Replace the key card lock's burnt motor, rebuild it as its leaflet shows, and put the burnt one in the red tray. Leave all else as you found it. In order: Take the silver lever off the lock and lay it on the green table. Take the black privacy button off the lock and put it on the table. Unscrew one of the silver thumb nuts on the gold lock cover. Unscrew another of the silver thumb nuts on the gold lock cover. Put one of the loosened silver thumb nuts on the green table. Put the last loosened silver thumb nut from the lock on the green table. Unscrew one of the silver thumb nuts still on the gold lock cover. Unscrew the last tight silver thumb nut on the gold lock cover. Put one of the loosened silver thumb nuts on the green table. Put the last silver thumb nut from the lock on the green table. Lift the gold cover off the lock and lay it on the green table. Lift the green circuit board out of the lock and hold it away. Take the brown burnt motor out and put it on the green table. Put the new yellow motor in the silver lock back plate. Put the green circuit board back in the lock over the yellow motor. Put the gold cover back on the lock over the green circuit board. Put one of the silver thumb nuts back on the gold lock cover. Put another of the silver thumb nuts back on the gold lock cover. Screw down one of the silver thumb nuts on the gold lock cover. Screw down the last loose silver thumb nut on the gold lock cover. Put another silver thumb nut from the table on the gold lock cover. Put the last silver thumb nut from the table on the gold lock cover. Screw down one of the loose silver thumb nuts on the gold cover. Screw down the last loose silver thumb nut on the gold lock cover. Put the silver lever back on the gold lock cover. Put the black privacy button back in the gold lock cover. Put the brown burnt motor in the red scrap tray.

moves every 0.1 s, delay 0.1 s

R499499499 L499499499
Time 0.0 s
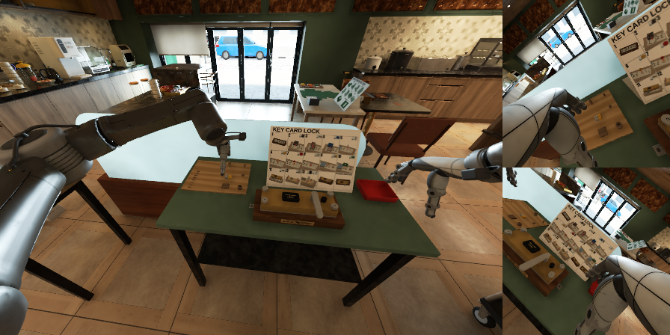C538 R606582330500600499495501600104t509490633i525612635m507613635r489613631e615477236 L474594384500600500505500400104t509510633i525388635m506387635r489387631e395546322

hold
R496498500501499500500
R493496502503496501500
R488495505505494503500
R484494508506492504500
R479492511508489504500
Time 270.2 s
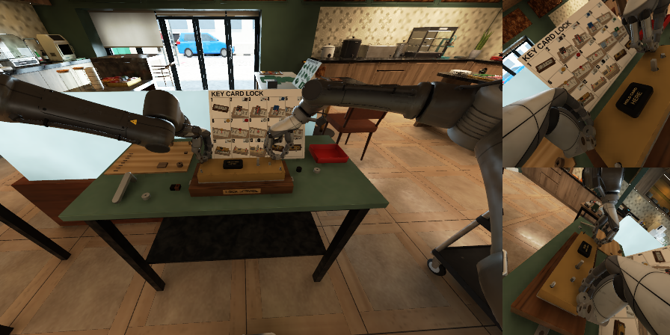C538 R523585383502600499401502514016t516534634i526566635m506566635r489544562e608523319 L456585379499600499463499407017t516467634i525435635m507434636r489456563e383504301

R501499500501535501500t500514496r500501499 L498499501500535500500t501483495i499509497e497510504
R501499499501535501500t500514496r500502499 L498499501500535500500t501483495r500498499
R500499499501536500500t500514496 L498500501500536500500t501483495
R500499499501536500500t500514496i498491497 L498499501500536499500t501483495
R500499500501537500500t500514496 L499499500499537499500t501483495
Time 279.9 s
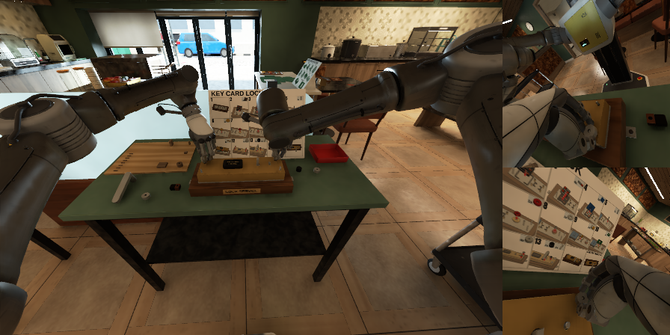C538 R524584382499600499558501582016t516533634i526567634m506563635r489546560e587508324 L456585380501600500435501576015t516467633i526434636m507438635r489453560e404533325

Rt501520494m500494498 Lt499483495
R499499499500500500500t501520494 L499500499500500500500t499483495
Rt501520494 Lt499483495
Rt501519493 Lt499482494m500509495
Rt501519493 Lt499482494
Rt501517494i498492498m500494498 Lt499484495i498515495m500508496
R499499501500499500500t500508498i499496499m500497499 L498499499500499500500t499493498i499507498m500504498
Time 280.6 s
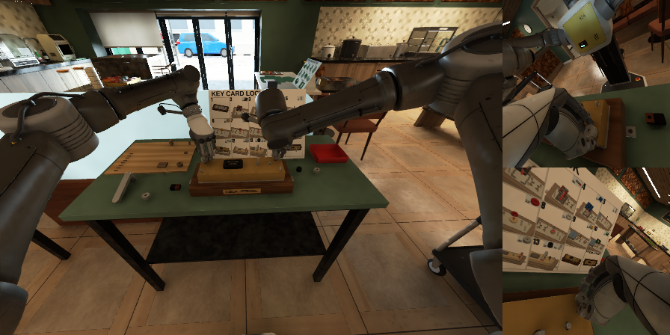C538 R524584382499600500559501581015t516534634i526567634m506564635r489546560e587508324 L456585380501600499436501577015t516468634i525434636m507438635r489453560e405533325

R499499501500498500500t500500501i500500499m500501500 L497499499500498501500t500501500i499500500m499500500
R499499501500496500500t500499500i500501500 L497499499500495501500i500499500
R499498501500493500500i500502500 L497498499500493501500t500501500m500499500
R499497500500488500500t500501499m500501500 L498498499500488500500t500501500i500500499
R500496500501483500500t500500499i500502500m500502500 L498497499500483500500t500502500i499499499m501499499
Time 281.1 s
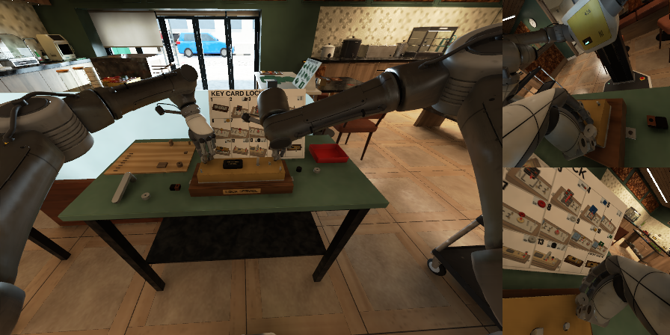C538 R524584383500600499551501586021t515530634i526569634m506566635r489546560e588508323 L456585380500600500429500571020t515469634i526431637m506435636r489453560e403532324

R500497499500473500500t500497500i500506501m500507500r500499502 L499497498500473500500t499505500i499495499m500495499r500501502e477495488
R501498498500462500500t499496500i500506501m500510500r500498505e532507487 L500498498500461500500t499507500i500492499m500490498r500502505
R501499498500455501500t499496500m500507500r500499506 L500498498501455500500t499505501i500494500m500490499r500501506
R501499498500453501500t500498500i499501500r500499506 L500498498501453499500t500501500i501498500m500495500r500501506e466482473
R501499499500453501500r500499505 L500498499501453499500m500500501r500501505
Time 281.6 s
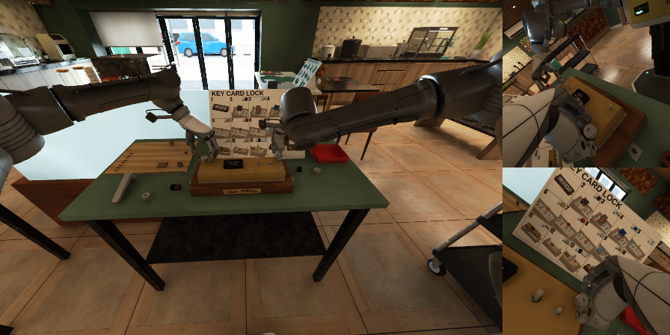C538 R524583383501600499490501600033t514526634i526575635m506575635r489545566e602511318 L456585380498600500401498516037t514476634i525423636m507423635r489455566e389528315

R501499499500454501500t500501500r500499504e517502489 L499499499501453499500t500498500i500501500r500502504e481470474
R502500500499456501500 L500499498501454499500i500501500r500501503
R502499500500458501500 L500498498501457499500
R501498500500460502500e503520507 L501498498501460499500e512458486
R501499500499463501500 L501498497501463499500e512468491
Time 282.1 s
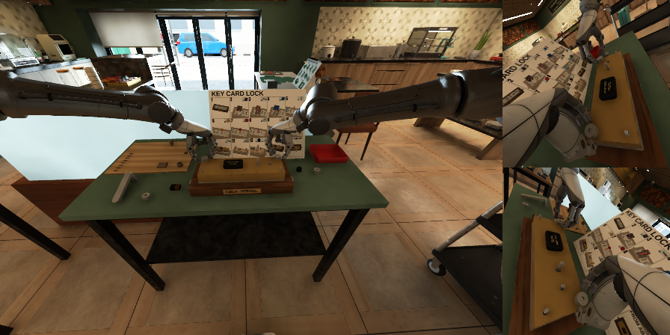C538 R524584383502600500420501560033t515526634i525575635m506575635r489543571e610512313 L455585380499600499422498437033t515474634i526425636m507424635r489456571e380511302

R501500499499465501500 L502499497501465500500e501495498
R498499499499462501500 L500500498501461500500
R498499499499457500500 L499500499501457499500
R499500498499461500500 L500499500502462499500
R499502498499472500500 L501501499501472500500
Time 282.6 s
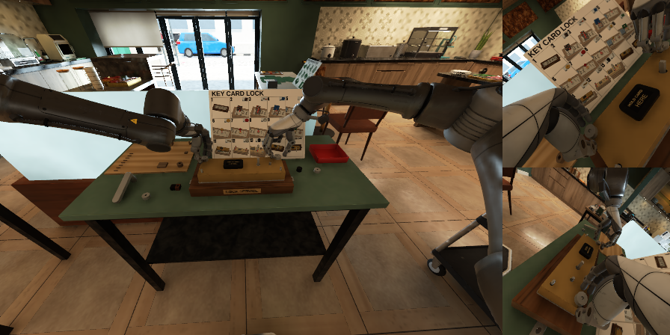C538 R524584383501600501400501493032t515526634i525575635m506575635r489543571e607526320 L455584380500600499483499402033t515474634i526425636m507424635r489456571e383505301

R499502498499484500500 L501501498500484501500
L500500499500494501500
hold
hold
hold
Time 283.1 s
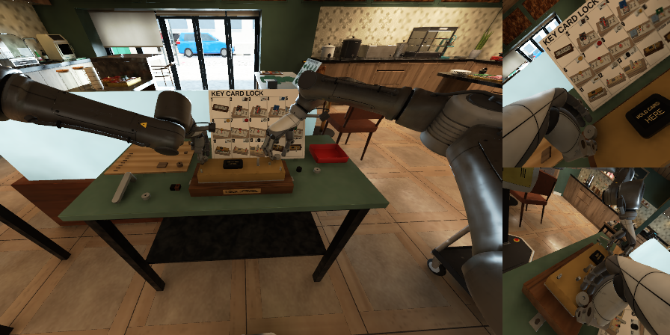C538 R523584383501600500404501473032t515526634i525575635m506575635r489543571e602531325 L455585380500600500503500400033t515474634i526425636m507424635r489456571e387505304

hold
Rt500502500i500498500m501498500 L501499499t500498500i500503500m500503500
Rt501504500i500496500m501495500 L501499498t501495500i500506500m500505500
R500500498t501504500i500496500m500495500 Li500506500m500505500
R500500498500501500500t501504500i500496500m500495500 L500499499500501500500t501495500i500506500m500505500
R500499499500502500500t501503500i500496500m500495500 L500499499500502500500t501496500i500506500m500505500
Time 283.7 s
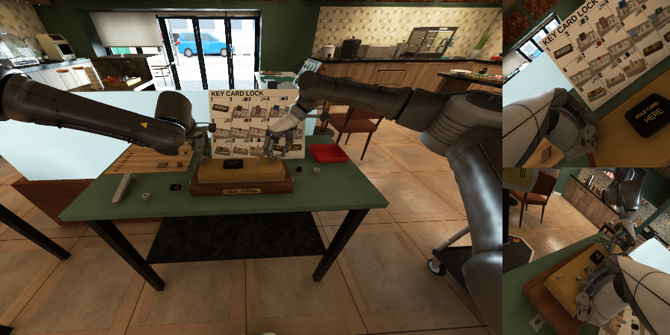C538 R523585383501600500404501473024t515530634i525571635m507570635r489543571e602531325 L455585379500600500502500400023t515469634i526431636m507430635r489456571e387505304

R500499499500502500500t500503500i500496500m500495500 L500499499500502500500t500501500i500506500m500505500
R500499499500503500500t500503500i500495500m500500499 L500499499500503500500i500501500m500505500
R500499499500504500500t500504499i500498499m500497498 L500499500500505500500m500505500
R500499499500507500500t501512497i499495498m499493497r500500498 L500499499501508500500t500495499i499505498m500502499
R500499499500512500500t501514496i499494498m499492498r500500497e506494495 L500500498501511500500t501487497i499509497m500504497r500500498
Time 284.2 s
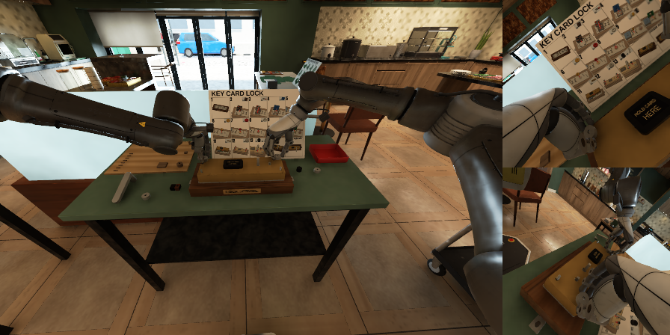C538 R523585383501600499402501479019t516533634i526568635m507568635r489543571e603531324 L455585380499600500495500400020t515470634i526433636m507436636r489456571e386505303

R500499498501521500500t501513496r500500497 L500500498500520499500t502482495i498511497m500506496r500500497
R500498498501530500500t501514496i499493498m500494498r500500497 L500499498499530499500t501484496r500500497
R500498499500534500500t501516495i498492497m500493497r500500497e514479484 L500499499500534500500t501484495m500507497r500500497e495498494
R501499499500535500500t501518494i498491497m500492497r500500497 L500499499500535500500t501483495i498512496m500508497r500500497
R501499498501535500500t502520493i498490497m500492497r500501497 L499499499500535500500t501481494i498513496m500509497r500500497
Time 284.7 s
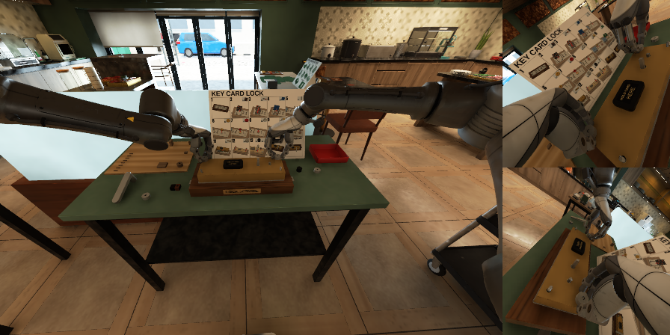C538 R524585383501600499404502527016t516534634i526567635m506565635r489543566e609523318 L455585380499600500451499413016t516467634i526435636m507436635r489456567e381506300

R500499497501534500500t501520493r500501497 L500499499500534499500t501480493i498514495m500509496r500500497
R499499496501534501500t501520493i497488496m500495498r500501497 L501499498500535500500t501483495i497513496m500506497r500499497
R499499497501535501500t501520493 L502499497500535500500t501481494i497515495r500499497
R500499498501535500500t501519493m500493497r500501498 L502499496499536500500t501481494i497516494m500505498
R500499499501535500500t501519494i497490497e490499507 L502499495499536500500t501481494i497517494m500503498r500499498
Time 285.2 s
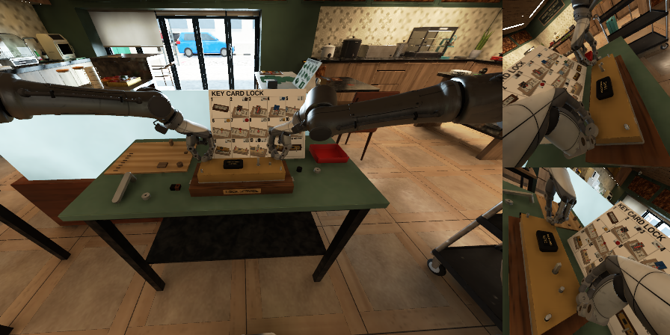C538 R524585382500600499439501579016t516534634i527567635m507566635r489545561e612513312 L455585381500600501409500459014t516466634i526433637m506440634r489455562e380513303

R499499499501535500500t501520494r500502499 L502499495499536500500t501482494i497518493
R498499498501533500500t501520493 L502499494499533500500t501481494i497518494m500501499r500499499e519521522
R497499498500521500500t501520493m500497499 L501499494499521500500t501481493
Rt502521493 L500499495499509501500t501480494m500499501
Rt502522493 Lt500481494
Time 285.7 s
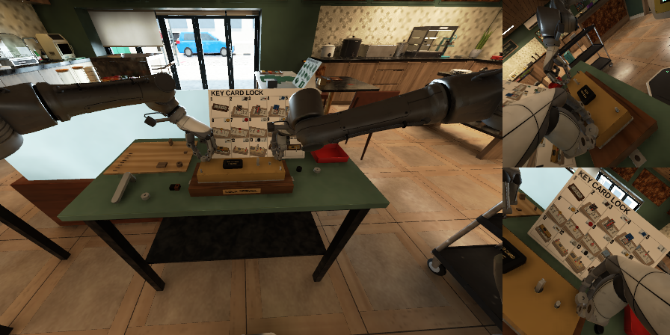C538 R524584382499600499484501599015t516533634i526566635m506563634r489547560e606512315 L456585380501600501400501508012t516466634i526433637m506442632r489454560e385524311

R499499499t502522492m500495498 Lt500481494
R499499499500502499500t502521492 L500500495499502501500t500481494
R499499499500511499500t502521492 L500500495499511501500t500481493i497518493
R499499499500521500500t501521493m500495498 L499500495499521501500t500481493m501498501
R499499499500526500500t501521493e477495512 L499500495499526501500t500481493
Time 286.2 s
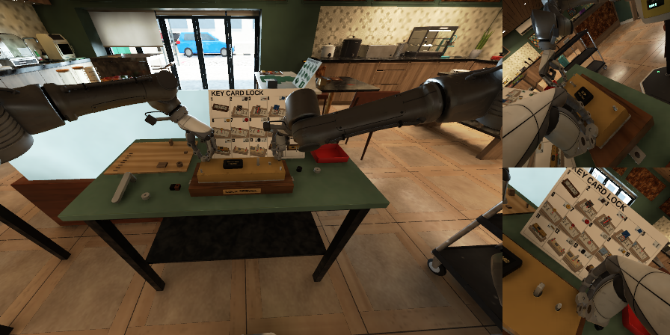C538 R524584382500600499495500600015t516534634i526566635m506564634r489547560e605512316 L456585380501600501402501519012t516466634i526433637m506442633r489454560e386526313

R500499499500527500500t501521493 L499499495499527501500t499482494i497519493
R499499499500527499500t501521493 L499499494499528501500t499482494m501496502
R498499499500527499500t501521493 L499499495499528502500t499482494m501495502e531508517
R498499500500527499500t501521493 L498499495500528502500t499481494i497520493m501494503e531505516
R498498500500525499500t501521493m500497499 L497499495500526502500t499481494i498518494e529503513
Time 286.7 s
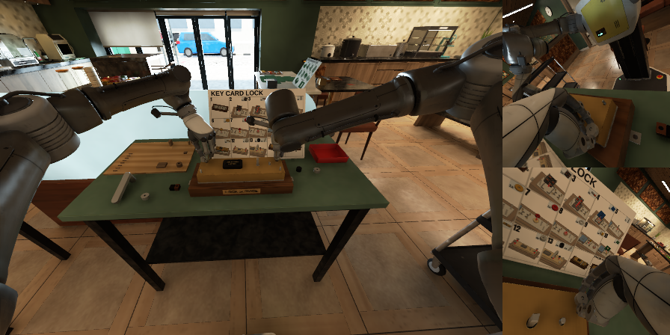C538 R525585382499600500543501590015t516533634i526566635m506562634r489547560e594510321 L456585380501600500422501563012t516466634i525432637m506444632r489454560e398531321

R497498500500516499500t501522493m500499500 L496500495499516502500t499481494i498519493
Rt501522493 L496500497499506502500t499480494i498518494m499506496
Rt501523492 Lt499480493i496516494m499507495
Rt501522493i498489496m501497499 Lt499480493m500506496
R499499499500500500500t501522493 L499499499500500500500t499480493m500504498
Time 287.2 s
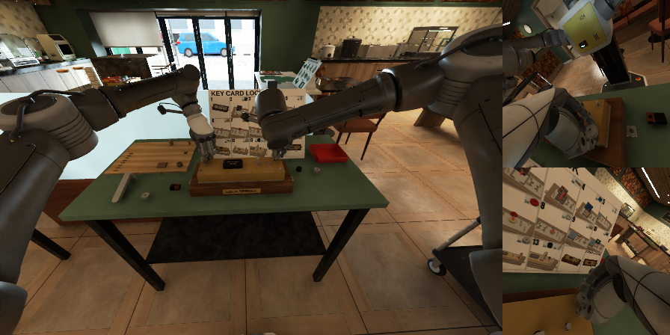C538 R524584382499600500559500581016t516533634i526566635m506563634r489547560e587509324 L456585380501600500436501577014t516467634i526434636m506440633r489454560e405531325

Rt501522493 L499499499t499479493i497516494
Rt501522493 Lt499480493
Rt501521493 Lt499480493i497517494
Rt501518494i497490496m500497499 Lt499483495i497514495m500503499
R499499501500499500500t500508498i499496499m500499500 L498499498500499501500t499493498i499506498m500501499
R499499501499498500500t500499500i501500500m500501500 L496500498500497502500t500501500i500499500m500499500
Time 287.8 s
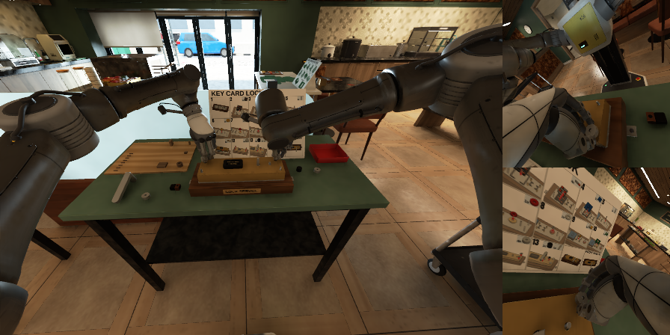C538 R524584382499600501559500581016t516533634i526567635m507564635r489547560e587509324 L457585380501600500436501577014t516467634i526434636m506440633r489454560e406532325

R499499501499495500500i500501500 L496499498500494501500
R499498500500492499500m500502500 L496499498500492501500
R499497499500487499500t500501499i500502500 L497498498500488500500t500501500i499500500m500499500
R499497499500482500500t500500499i500503500m500502500 L497497498500482500500t500502500i499498500m500499500
R499498499499472501500t499496499i500506500m500508500r500499502 L498497498500471500500t499506500i499494499m500493500r500501502e475492486
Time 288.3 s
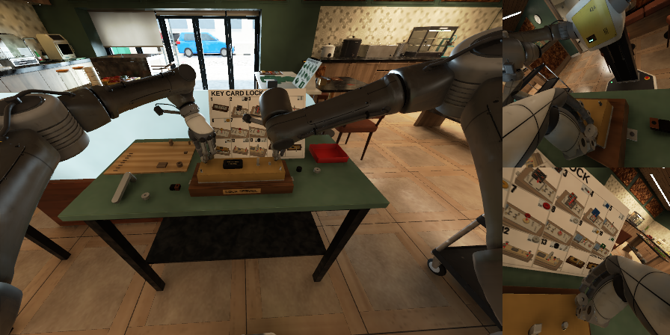C538 R524584382500600500545500589022t515529634i526569635m507566635r489547560e590509323 L456585380500600499425500566020t515469634i526431637m506436634r489454560e402531323

R500498499499461501500t499495500i500506500m500511500r500497506 L499498498500461500500t499506500i499491498m501489500r500501506
R501498498500455500500t499496500i499504500m500507500r500497507e535509484 L499498498501455500500t499503500i500495499m501488500r500501506
R501499498500453501500t500499500r500498507 L500498499501453500500i500499500m501494501r500501506e467481472
R501499499500453501500t500501500m500499500r500500505 L500498499501453499500t500499500m500499501r500501505
R501499500500453501500r500500503 L500499499501453499500e483468474
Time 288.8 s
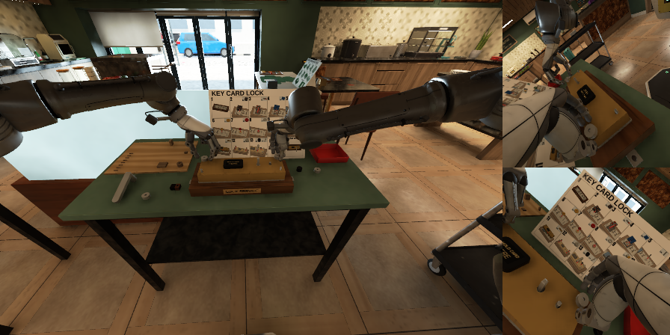C538 R524583383501600499472502596034t514525634i525575635m507576635r489543569e606512316 L456584380499600499400499496035t514475634i525424635m507423635r489456568e385523312

R501499500500456501500r500500502 L500500499501456499500m500501500
R501498500500460502500 L500498498501460499500r500500501
R500498500500463502500e501515506 L500498498502462500500
R500499500500466501500 L501499498501465500500
R500500499499467500500 L502499497501467499500e505490497
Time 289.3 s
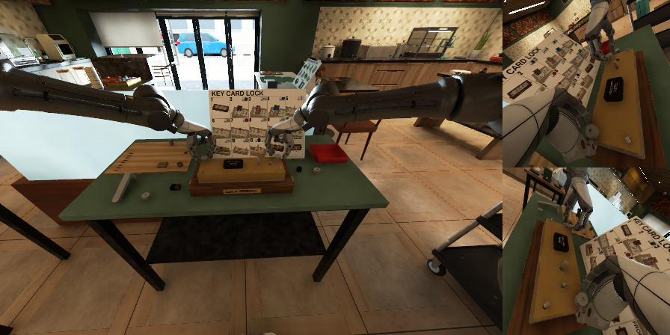C538 R524584383501600500413501550033t515526634i525575635m507575635r489543571e612515314 L455584380499600499431499428033t515474634i525425635m507424635r489456571e383504301

R499499499499463500500 L501500497501464500500
R498499499499458500500 L499500499501458500500
R499500498499460501500 L500500499501461500500
R499502498498470501500 L501502499501470500500
R499502498499482500500 L501502499501482501500
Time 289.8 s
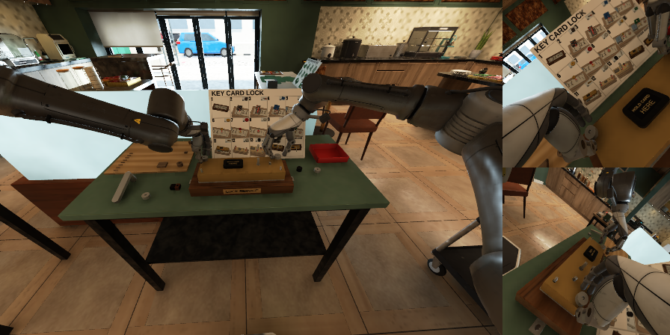C538 R524584383500600501401500484033t515526634i525575635m507575635r489543571e606528322 L455584380500600499492499400033t515474634i525425635m507424635r489456571e386501301

R499500498499492499500
L500499498
L500499498500500500500
hold
Rt500502500i500497500m500497500 Lt500497500i500503500m500503500
Rt501504500i500496500m500496500 Lt501496500i500505500m500505500
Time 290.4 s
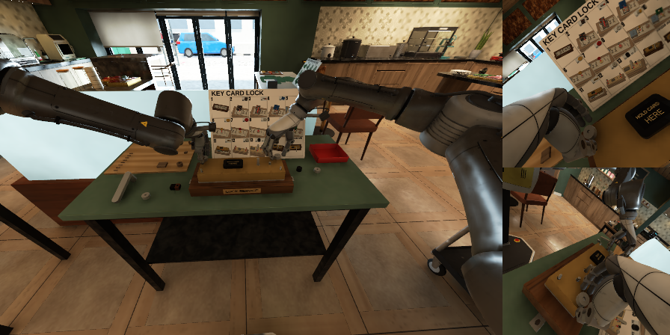C538 R523584383501600500404501473033t515526634i525575635m507575635r489543571e602531325 L455585380500600500503500400033t515474634i525425635m507424635r489456571e389501303

R500499499i500496500m500496500 L500499498t501496500i500505500
R500499499500501500500t500503500i500496500m500496500 L500499498500501500500t501496500i500505500m500505500
Rt500503500i500496500m500496500 Li500505500m500505500
R500500499500502500500i500495500m500496500 L500499499500502500500t500501500i500505500m500505500
R500500499500503500500t500503500i500495500m500496500 L501499499500503500500i500505500m500505500
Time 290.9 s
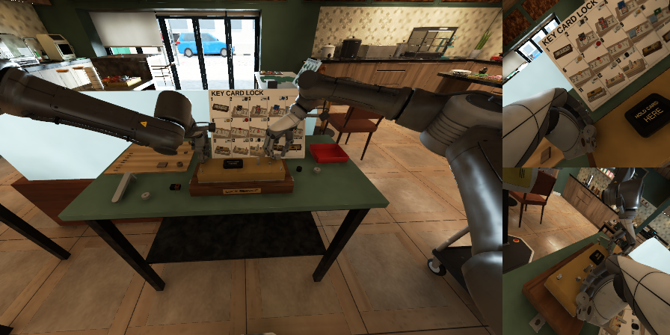C538 R523584383501600500403501474022t515531634i525569635m506569635r489543571e602531325 L455585380500600500502500400021t515469634i525432636m507432635r489456571e388501303

R500499498501504500500t500502500i500499500m500499500 L501500499500503500500t500496499i500502499m500501499
R500499498501506500500t501510497i499496498m500496498r500500498 L500500499500506500500t501487497i499505498m500504498r500500498
R501499499500509500500t502518494i498492497m500492496r500500497e504496497 L500499498500509500500t502480494i499508496m500508496r500500497
R500499499500516500500t502520494i498491497m500491496r500500497 L500499498501516499500t502479494i498510497m499509496r500500497
R500499499500525500500t501519494i499490497m500490496r500500497 L500499499500526499500t501486496i499507498m500506497r500500497e491501494
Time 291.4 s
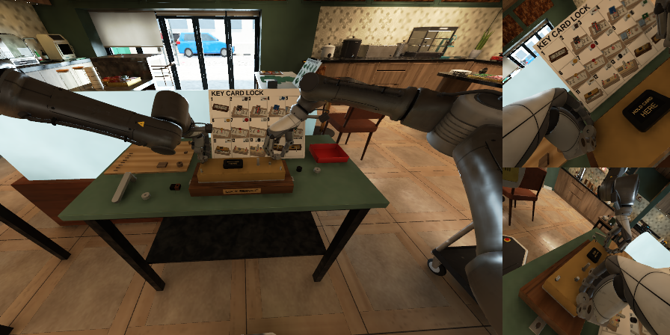C538 R523584383501600500401501484017t516533633i525566635m507567635r489544569e604530323 L456585379499600500492500400018t516468634i525435635m507434635r489456569e387502302

R500499499501532500500t501518495r500500497 L499499499500532500500t501484496m500507498r500500497
R500499499501535500500t501519494r500500497e512478485 L500499499500534500500t501483495i499510497m500507497r500500497
R501499499501535500500t501519494i497491497r500500497 L500499499500535500500t501481494i498512496m500507497r500500497
R501499499501535501500t502520494m499492497r500501497 L501499500500535500500t501482494i498514495r500499497e495516506
R500499497501535501500t502520493r500501497 L501499500500534500500t500485496i498512496m500503499r500499497
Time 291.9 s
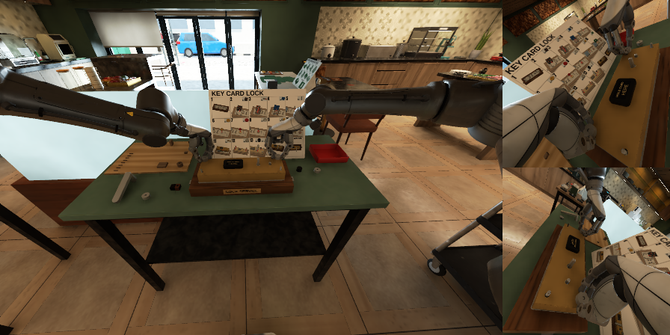C538 R524585383502600499408502539016t516533634i527566635m507566634r489544565e611520316 L455585380500600500440499420015t516466634i526433636m506437634r489456564e384501299

R498499497500534500500t502519493m499493497 L501499499500535499500t501482495i498512496m500503499
R499499498500534500500t502519494r500501498 L502498497500536499500t501481494i497513495r500499498
R500499500501535500500t502519494e493498505 L502498497499536500500t501480493i497516495m500503499
R501499500501536500500t502519493i498493497r500502499 L502498496499535500500t501481494r499498499
R502499500501536500500t502520493 L502499495499536500500t500481494i498518494m501500500e517526523
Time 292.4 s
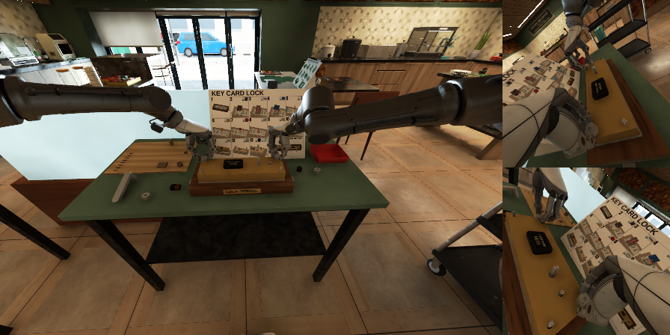C538 R524585382500600499449501586016t516533634i526564635m506566635r489545561e611514313 L455585381500600501404500472013t516465633i525432636m506441633r489454561e381518306

R502499500501528500500t502520493m500491496 L502499495499529501500t500481494i498520493e518517519
R503499500501514499500t502520493i499494498 L502499493499515501500t500482494i498517495
Rt502520493 Lt500482494i497520493
Rt502520494 Lt500480493i496518493
Rt501519494m499490496 Lt500480493
